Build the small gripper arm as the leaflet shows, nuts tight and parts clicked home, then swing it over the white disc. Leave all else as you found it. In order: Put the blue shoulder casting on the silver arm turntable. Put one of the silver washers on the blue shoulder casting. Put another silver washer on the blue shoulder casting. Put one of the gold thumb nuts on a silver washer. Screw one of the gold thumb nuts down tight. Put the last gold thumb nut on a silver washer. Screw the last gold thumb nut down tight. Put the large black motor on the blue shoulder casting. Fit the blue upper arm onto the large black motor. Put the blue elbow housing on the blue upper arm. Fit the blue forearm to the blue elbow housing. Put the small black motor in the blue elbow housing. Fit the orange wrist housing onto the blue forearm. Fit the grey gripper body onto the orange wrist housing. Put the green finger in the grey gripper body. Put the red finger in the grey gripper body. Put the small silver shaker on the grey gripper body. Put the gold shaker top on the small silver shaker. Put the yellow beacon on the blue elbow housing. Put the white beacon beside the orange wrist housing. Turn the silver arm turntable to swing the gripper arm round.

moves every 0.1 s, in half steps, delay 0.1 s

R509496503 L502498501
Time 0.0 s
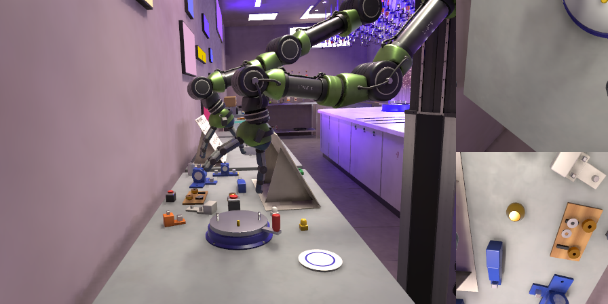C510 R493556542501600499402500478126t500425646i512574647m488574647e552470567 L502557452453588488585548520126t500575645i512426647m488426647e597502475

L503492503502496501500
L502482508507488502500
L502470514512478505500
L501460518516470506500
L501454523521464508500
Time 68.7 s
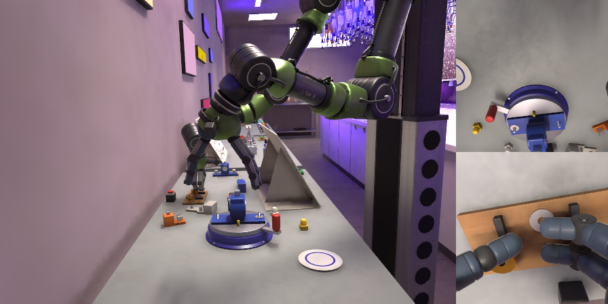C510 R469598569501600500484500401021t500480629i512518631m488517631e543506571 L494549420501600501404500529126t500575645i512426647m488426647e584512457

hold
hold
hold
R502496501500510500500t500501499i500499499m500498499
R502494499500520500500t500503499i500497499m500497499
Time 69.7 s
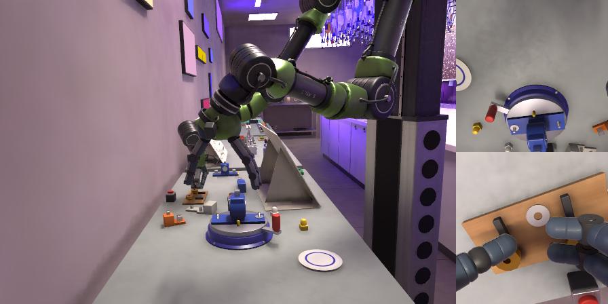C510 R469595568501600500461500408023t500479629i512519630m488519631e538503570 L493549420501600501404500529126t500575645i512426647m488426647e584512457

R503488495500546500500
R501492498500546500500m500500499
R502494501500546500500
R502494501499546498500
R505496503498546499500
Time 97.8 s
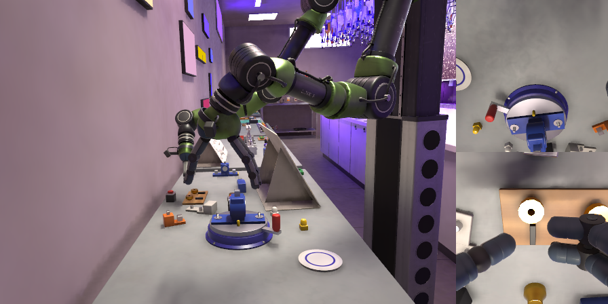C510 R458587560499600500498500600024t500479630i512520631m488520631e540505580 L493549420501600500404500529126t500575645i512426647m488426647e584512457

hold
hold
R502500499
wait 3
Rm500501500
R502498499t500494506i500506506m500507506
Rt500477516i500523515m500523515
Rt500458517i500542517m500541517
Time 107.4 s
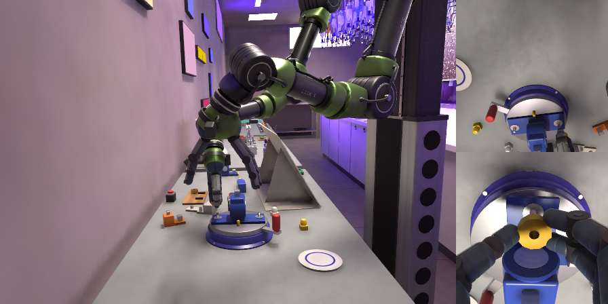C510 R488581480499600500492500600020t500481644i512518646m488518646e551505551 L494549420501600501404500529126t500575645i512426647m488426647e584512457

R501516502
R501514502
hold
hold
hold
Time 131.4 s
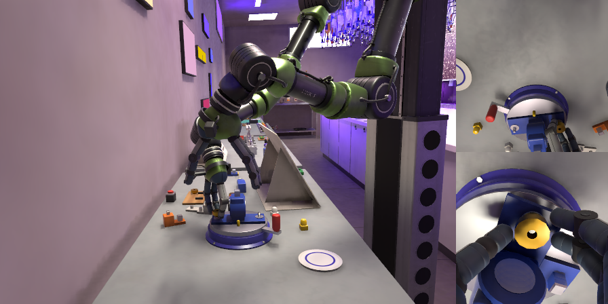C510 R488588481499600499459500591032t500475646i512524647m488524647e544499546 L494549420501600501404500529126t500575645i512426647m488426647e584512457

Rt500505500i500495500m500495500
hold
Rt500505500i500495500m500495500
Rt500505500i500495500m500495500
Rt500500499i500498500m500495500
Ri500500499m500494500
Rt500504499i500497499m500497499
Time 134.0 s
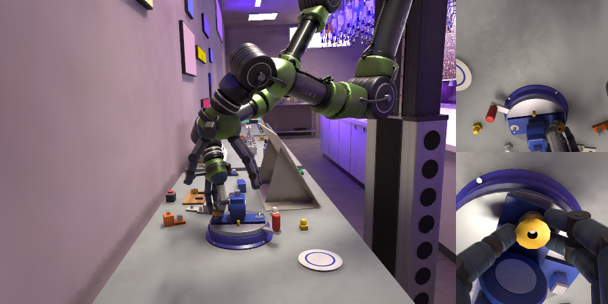C510 R488588481499600500466500594021t500480646i512518646m488517647e545500547 L493549420501600501404500529126t500575645i512426647m488426647e584512457

R503498503500574500500
R503498503500580500500t500507498i500496499
R503498503500582500500i500495499m500496499
R503498503498568501500
R503498503499544502500t500508498
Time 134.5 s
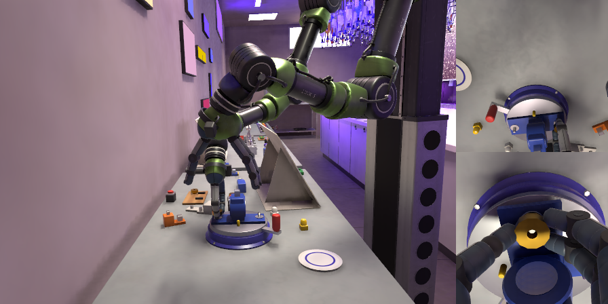C510 R488588481499600501518499598021t500480646i512518647m488517647e554506552 L493549420501600501404500529126t500575645i512426647m488426647e584512457

Rt500508497
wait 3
Rt500506498i500496499m500497499
Rt500502500i500499500m500499500
Rt500499500i500501500m500501500
R501498502t500498500i500502500m500502500
Rt500497500i500504500m500504500
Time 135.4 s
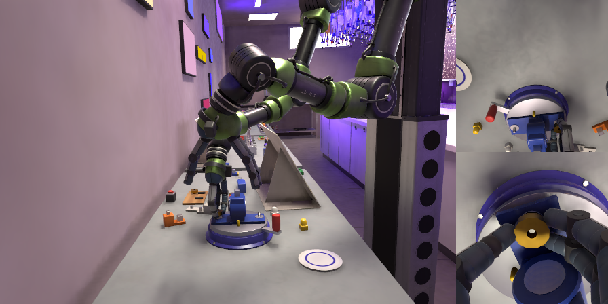C510 R488588481498600501527500596024t500478646i512519647m488518647e556507553 L493549420501600501404500529126t500575645i512426647m488426647e584512457

R501498502t500496500i500505500m500505500
hold
Rt500499500m500504500
hold
hold
hold
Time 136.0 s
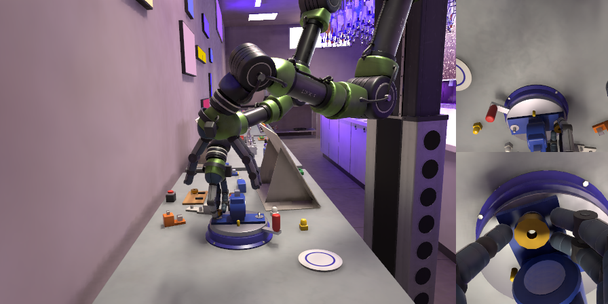C510 R488588481498600501527500596032t500475646i512524647m488524647e556507552 L493549420501600501404500529126t500575645i512426647m488426647e584512457

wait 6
R502498501500486500500
R502498501500462500500
R501498502500438500500
R501498502498438501500
hold
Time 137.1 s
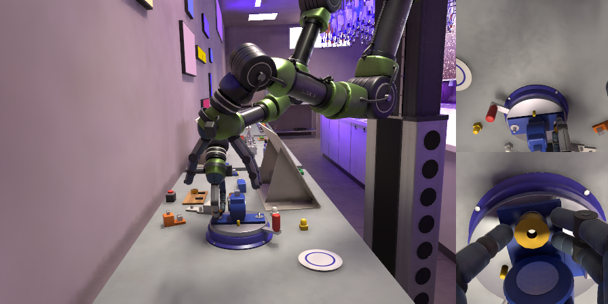C510 R488588481498600501505499600032t500475646i512524647m488524647e553506551 L494549420501600501404500529126t500575645i512426647m488426647e584512457

R502498501498480499500
R503498503
hold
R501498504500500500500
hold
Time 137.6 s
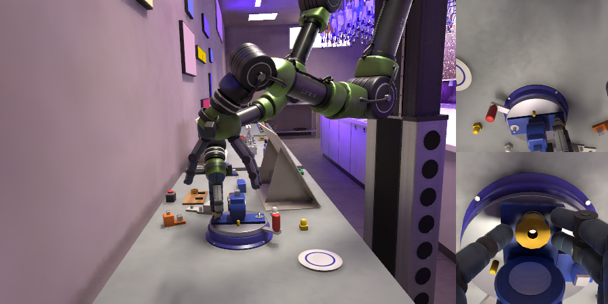C510 R488588481499600499492501600032t500475646i512524647m488524647e551504550 L494549420501600501404500529126t500575645i512426647m488426647e584512457

hold
Rt500506500i500494500m500494500
hold
Rt500506500i500494500
Rt500501500i500494500m500494500
Rt500500499i500494500m500499500
Rt500505498i500497499m500497499
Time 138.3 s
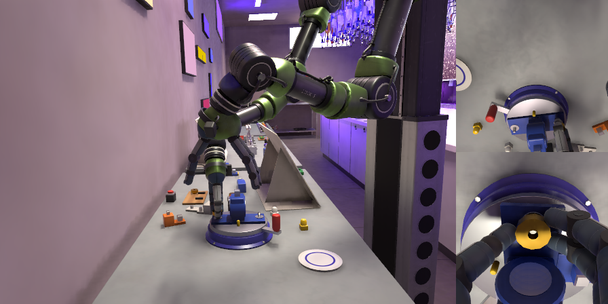C510 R488588481498600499492500600023t500478646i512518647m488519647e550504550 L494549420501600501404500529126t500575645i512426647m488426647e584512457

Rt500509497i500496498m500495498
Rt500510497i500495497
hold
hold
hold
hold
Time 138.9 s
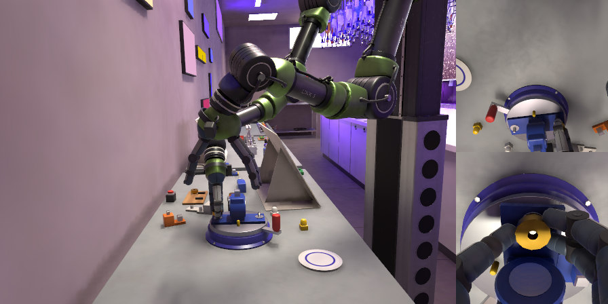C510 R488588481499600499492500600022t500479646i512517646m488518647e550504550 L493549420501600501404500529126t500575645i512426647m488426647e584512457

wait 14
R501496502500514500500
R501498504500538500500
R501498504500562500500
R502496501500562500500
R502496501
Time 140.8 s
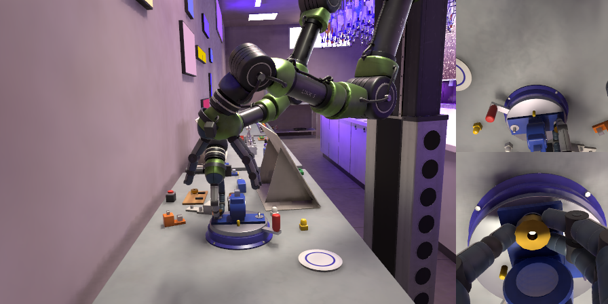C510 R488588481499600500514500599022t500479646i512517646m488518647e553506551 L493549420501600501404500529126t500575645i512426647m488426647e584512457

R502496501499520502500
hold
hold
R502496501500500500500
R502498501t500506498i500497499
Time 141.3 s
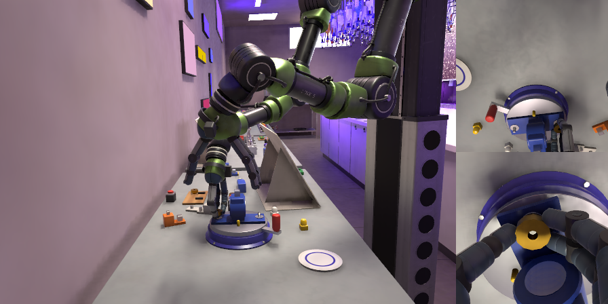C510 R488588481498600500527500596022t500479646i512517646m488518647e556507553 L493549420501600501404500529126t500575645i512426647m488426647e584512457

Rt500502500i500499500m500499500
Rt500499500i500501500m500501500
Rt500498500i500502500m500502500
Rt500496500i500503500m500503500
Rt500496500i500504500m500504500
R501498504t500498500
Ri500503500
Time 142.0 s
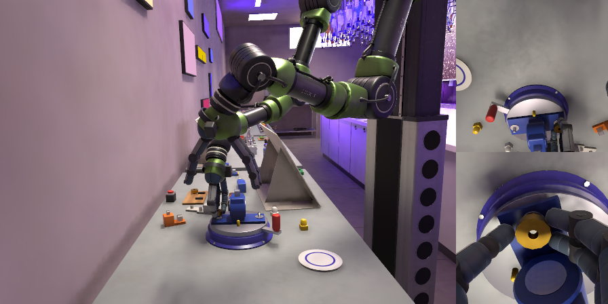C510 R488588481498600500527500596030t500475646i512521647m488523647e555507552 L494549420501600501404500529126t500575645i512426647m488426647e584512457

hold
hold
Ri500501500
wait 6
R502498501500486500500
R502498501500462500500
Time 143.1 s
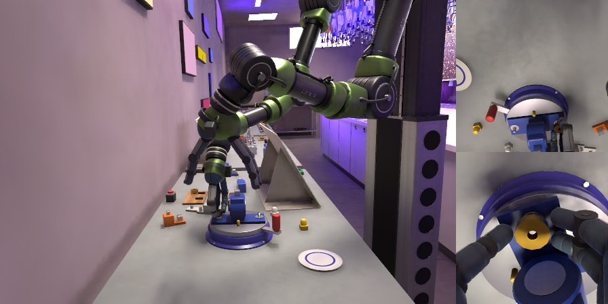C510 R488588481498600500527500596032t500475646i512524647m488524647e555507552 L493549420501600501404500529126t500575645i512426647m488426647e584512457

R501498502500438500500
R501498502498426501500
R501498504498420501500
R502498501498418501500
R502496501498432499500
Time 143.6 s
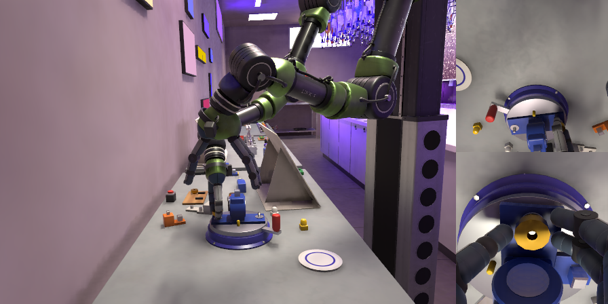C510 R488588481498600499477500597032t500475646i512524647m488524647e548502549 L493549420501600501404500529126t500575645i512426647m488426647e584512457

R502496501499456498500
hold
hold
hold
R502498506
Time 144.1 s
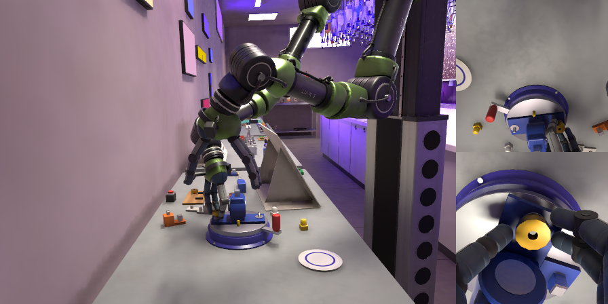C510 R488588481499600499458501591032t500475646i512524647m488524647e544499546 L494549420501600501404500529126t500575645i512426647m488426647e584512457

hold
hold
hold
R502498501t500505500i500495500m500494500
Rt500506500
Rt500506500i500495500m500494500
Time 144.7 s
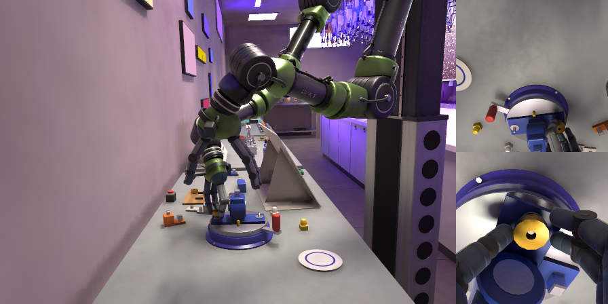C510 R488588481499600499459501591026t500478646i512521647m488520647e544499546 L493549420501600501404500529126t500575645i512426647m488426647e584512457

Rt500500499i500495500m500494500
Ri500495500m500498499
Ri500494500
Rt500504499i500498499m500496498
Rt500508498i500497498m500493498
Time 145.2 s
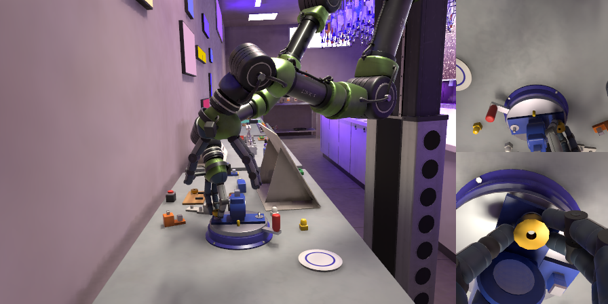C510 R488588481499600499459501591022t500478645i512517647m488518647e544499546 L493549420501600501404500529126t500575645i512426647m488426647e584512457

Rt500507499m500494499
hold
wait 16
R503498503500514500500
R501498504500538500500
R503498503500562500500
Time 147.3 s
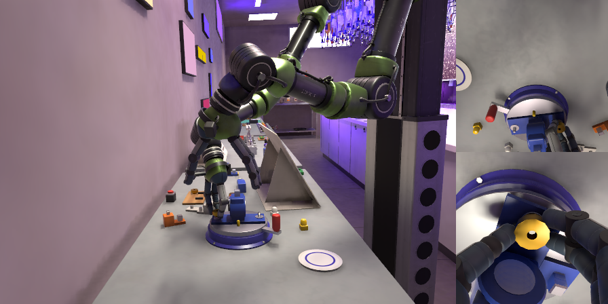C510 R488588481499600499462500592022t500479646i512517646m488518647e545500547 L493549420501600501404500529126t500575645i512426647m488426647e584512457

R503498503501576502500
R503498503499580502500
R503498503499582502500t500507498
R503498503498568501500t500506498
R502498501498544501500t500507498
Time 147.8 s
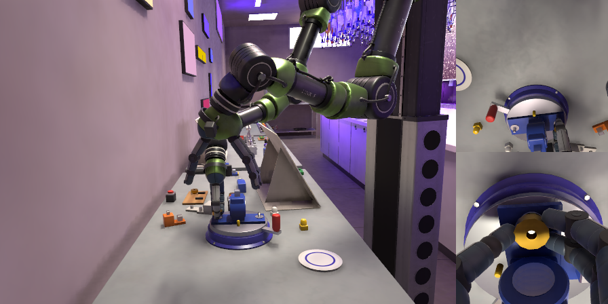C510 R488588481498600500514500599021t500479646i512517646m488517647e554507552 L494549420501600501404500529126t500575645i512426647m488426647e584512457

Ri500497499m500494498
Rt500508498i500496499
Rt500505498i500497499m500495498
hold
Rt500504499i500498500m500496499
Rt500502500i500499500m500499500
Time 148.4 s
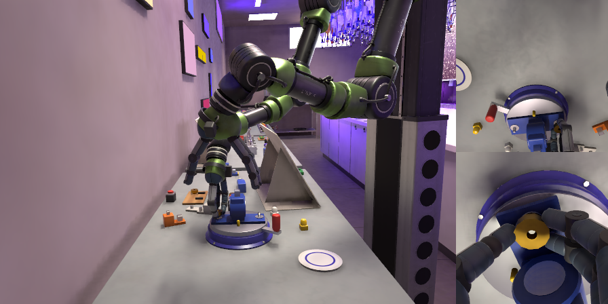C510 R488588481498600500527501596023t500478646i512518647m488518647e556507553 L493549420501600501404500529126t500575645i512426647m488426647e584512457

Rt500499500i500501500m500501500
Rt500498500i500502500m500502500
Rt500497500i500504500m500503500
Rt500496500i500505500m500504500
Rt500497500i500505500m500506500
Rt500499500m500504500
Rm500502499
hold
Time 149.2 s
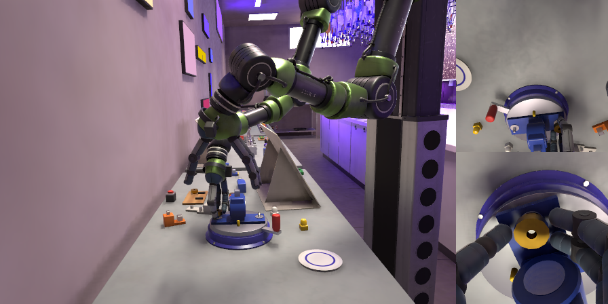C510 R488588481498600500527501596033t500474646i512524647m488524647e556507553 L493549420501600501404500529126t500575645i512426647m488426647e584512457

hold
Rt500501500
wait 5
R501498502500486500500
R501498502500462500500
R501498502500438500500
R501498502498438501500
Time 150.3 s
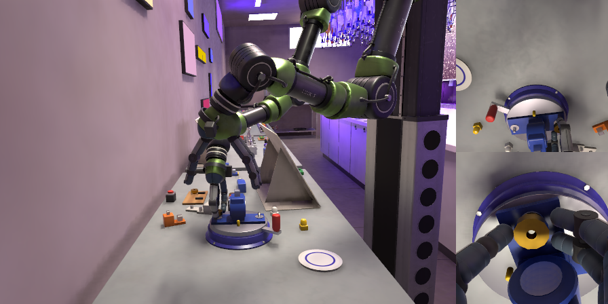C510 R488588481498600500516500599032t500475646i512524647m488524646e555507552 L494549420501600501404500529126t500575645i512426647m488426647e584512457

R501498502498458501500
hold
R502498501
hold
hold
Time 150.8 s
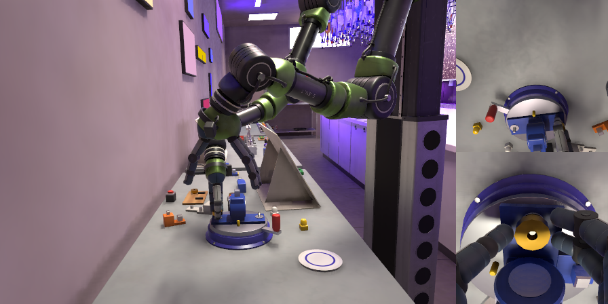C510 R488588481498600499492501600032t500475646i512524647m488524646e551505551 L493549420501600501404500529126t500575645i512426647m488426647e584512457

hold
hold
Rt500506500i500495500m500495500
hold
Rt500506500i500495500
Rt500500499i500495500m500495500
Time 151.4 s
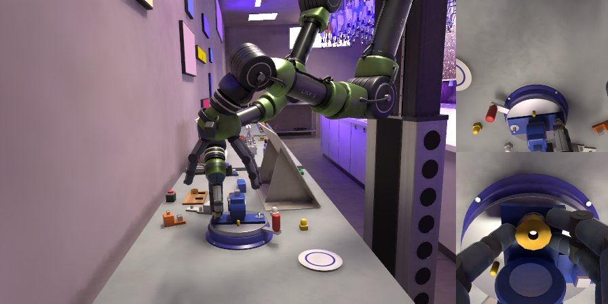C510 R488588481498600499492501600025t500479646i512520647m488520646e551504550 L493549420501600501404500529126t500575645i512426647m488426647e584512457

Rt500500499i500499500m500495500
Rt500503499m500499500
Rt500507499i500497499m500498499
Rt500509498i500495498m500497498
Rt500507498i500496499m500498499
hold
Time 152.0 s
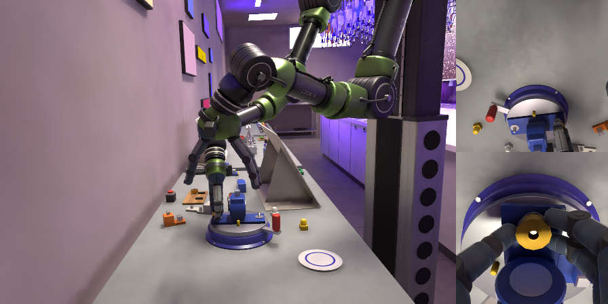C510 R488588481498600499492501600022t500480646i512519647m488519646e551504550 L493549420501600501404500529126t500575645i512426647m488426647e584512457

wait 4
Rt500507498m500497499
Rt500508498i500495499m500496499
Ri500495498
hold
Rt500508497
R501498502
hold
hold
hold
Rt500506498i500496499m500497499
hold
hold
R501496504500514500500
R501498504500538500500
R503498503500562500500
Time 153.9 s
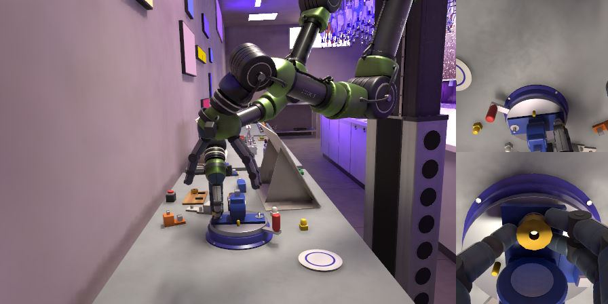C510 R488588481498600499500501600022t500480645i512519647m488519646e551505551 L493549420501600501404500529126t500575645i512426647m488426647e584512457

R502498501500562500500t500507498
Rm500496499
R502498501498520501500t500508498i500495499
hold
hold
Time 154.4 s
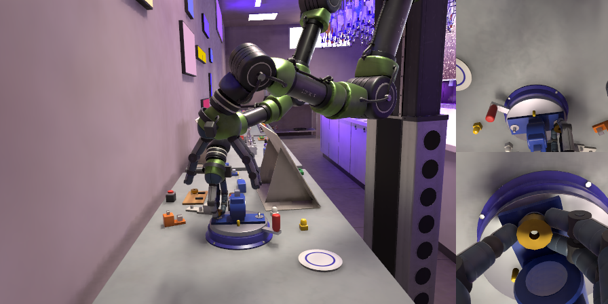C510 R488588481498600500527501596022t500480646i512519647m488519646e555507552 L493549420501600501404500529126t500575645i512426647m488426647e584512457

Ri500494498
Rt500506498i500496499m500496499
Rt500502500i500498500m500499500
Rt500499500i500501500m500501500
Rt500498500i500502500m500502500
Rt500497500i500504500m500503500
Rt500496500i500504500m500504500
Rm500503500
hold
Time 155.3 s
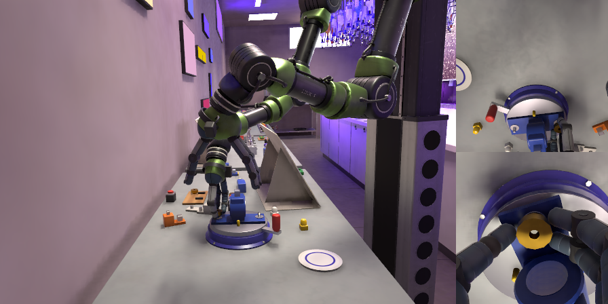C510 R488588481498600499527501596030t500476646i512523647m488523647e555507552 L494549420501600501404500529126t500575645i512426647m488426647e584512457

hold
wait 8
R501498502500486500500
R501498504500462500500
R501498504500438500500
R501498504500424500500
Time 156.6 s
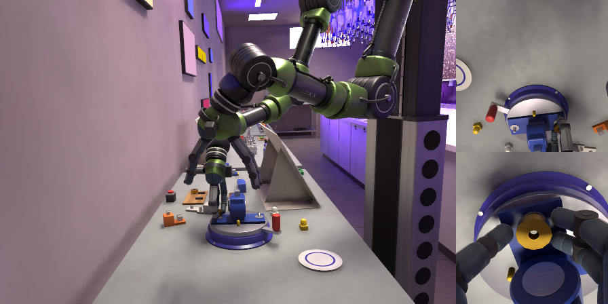C510 R488588481498600500511501599032t500475646i512524647m488524647e553506552 L494549420501600501404500529126t500575645i512426647m488426647e584512457

R501498504500420500500
R501496502498418499500
R501496502498432499500
R502496501498456499500
hold
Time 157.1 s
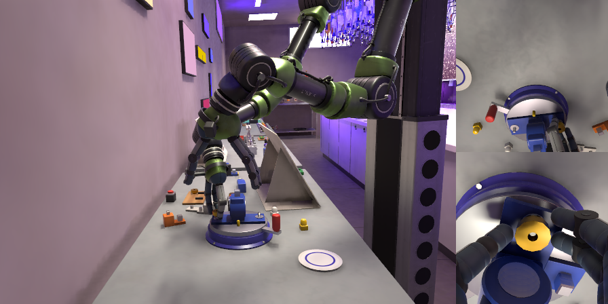C510 R488588481499600498461501592033t500475646i512524647m488524647e544499547 L493549420501600501404500529126t500575645i512426647m488426647e584512457

hold
hold
R501498504
R501498504
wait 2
Rt500506500i500494500m500495500
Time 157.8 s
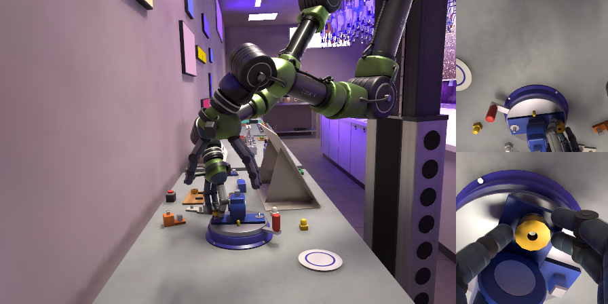C510 R488588481499600498459501591033t500475646i512524647m488524647e543499546 L493549420501600501404500529126t500575645i512426647m488426647e584512457

hold
Rt500506500i500494500m500495500
Rt500501499i500494499m500495500
Ri500494500m500494500
Rt500504498i500498499m500498499
Rt500508498i500496498m500497498
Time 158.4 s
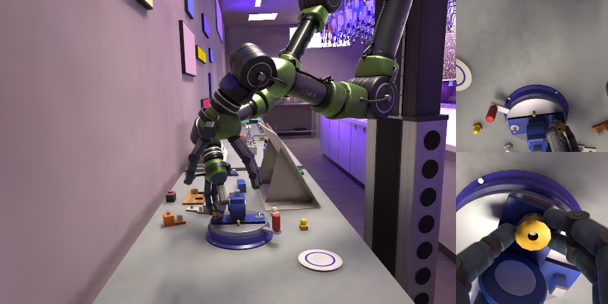C510 R488588481499600498459501591023t500478646i512518647m488518647e544499546 L494549420501600501404500529126t500575645i512426647m488426647e584512457

Rt500511498i500495498m500496498
Rt500510497
hold
hold
hold
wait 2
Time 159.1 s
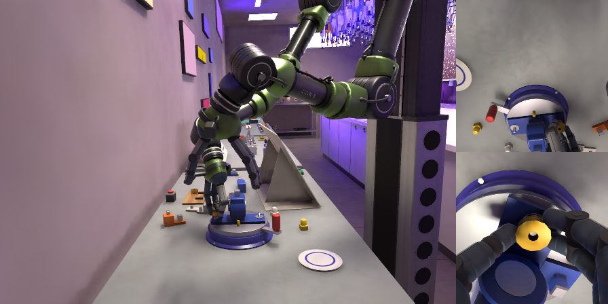C510 R488588481499600498459501591022t500480645i512518647m488519647e544499546 L493549420501600501404500529126t500575645i512426647m488426647e584512457

hold
hold
hold
hold
hold
R502498501
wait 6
R501496504500514500500
R501498504500538500500
R501498504500562500500
R501498504500576500500
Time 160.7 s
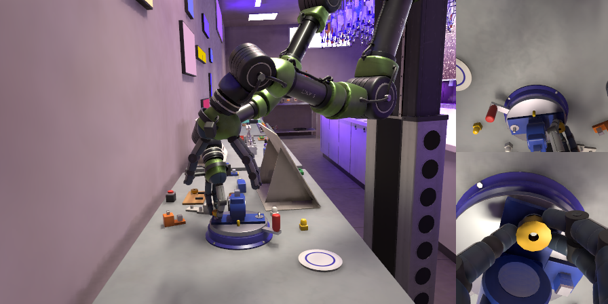C510 R488588481499600499470501595021t500480645i512517647m488519647e545500547 L493549420501600501404500529126t500575645i512426647m488426647e584512457

R503498503500580500500
R503498503501582502500
R503498503499568502500
hold
R503498503498520501500
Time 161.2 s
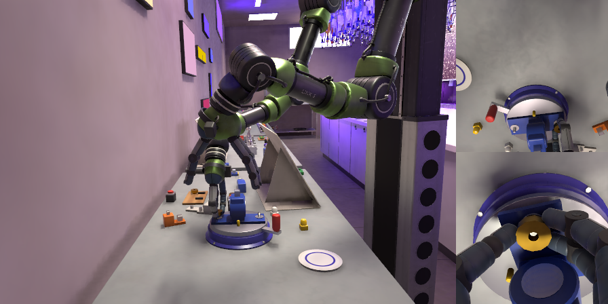C510 R488588481498600500522501598021t500480645i512517647m488519647e554506552 L493549420501600501404500529126t500575645i512426647m488426647e584512457

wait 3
Rt500506499i500496499m500496499
Rt500502500i500499500m500498500
Rt500499500i500501500m500501500
Rt500498500i500502500m500502500
Rt500497500i500504500m500504500
Rt500496500i500504500m500505500
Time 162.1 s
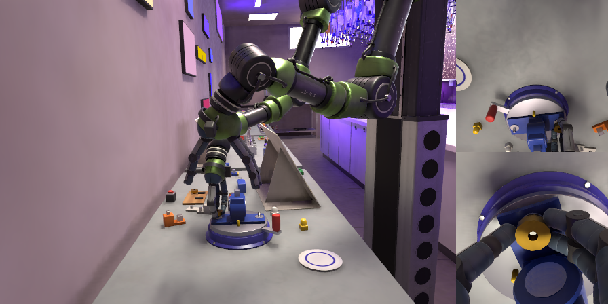C510 R488588481498600499527501596025t500478646i512519647m488520647e555507553 L494549420501600501404500529126t500575645i512426647m488426647e584512457

R501498502m500503500
Rt500499500i500504500
hold
hold
Ri500500499
hold
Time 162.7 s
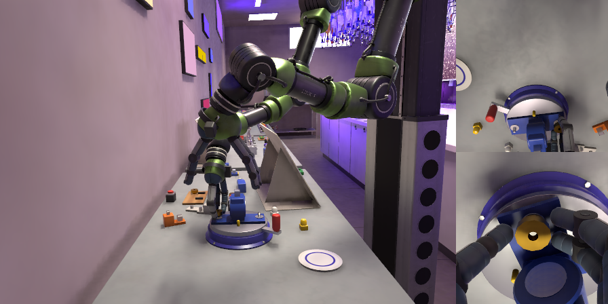C510 R488588481498600499527501596032t500475646i512523646m488524647e555507553 L493549420501600501404500529126t500575645i512426647m488426647e584512457

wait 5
R503498503500486500500
R503498503500462500500
R503498503500438500500
R501498502498438501500
hold
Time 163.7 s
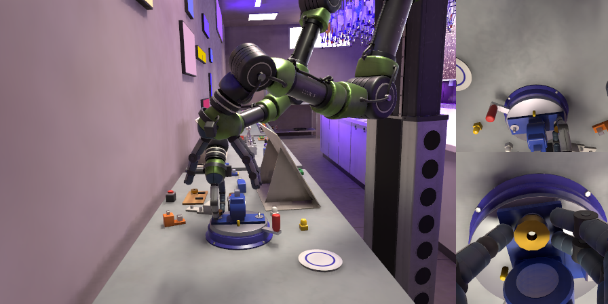C510 R488588481498600499501501600032t500475646i512524646m488524647e552505551 L494549420501600501404500529126t500575645i512426647m488426647e584512457

hold
R503498503500494500500
hold
hold
R503498503
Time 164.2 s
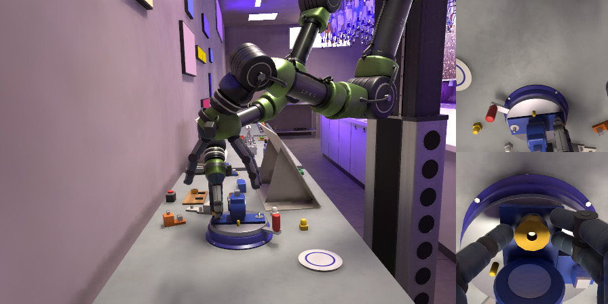C510 R488588481498600499493501600032t500475646i512524646m488524647e551504551 L494549420501600501404500529126t500575645i512426647m488426647e584512457

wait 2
Rt500505499i500497500m500495499
Rt500506499i500496500m500494499
Rt500506500m500494500
Rt500500499i500496500m500495500
Rt500499499i500496500m500496500
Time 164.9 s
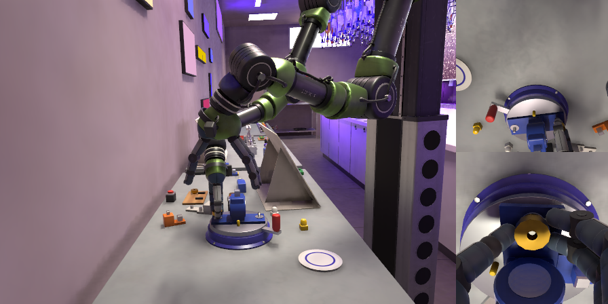C510 R488588481498600499493501600024t500479646i512520646m488518647e551505551 L494549420501600501404500529126t500575645i512426647m488426647e584512457

Rt500499500m500498500
Rt500504500i500499500
Rt500507499i500498499m500496499
Rt500509497i500497498m500496498
Ri500496498m500495498
Rt500506499i500497500m500497499
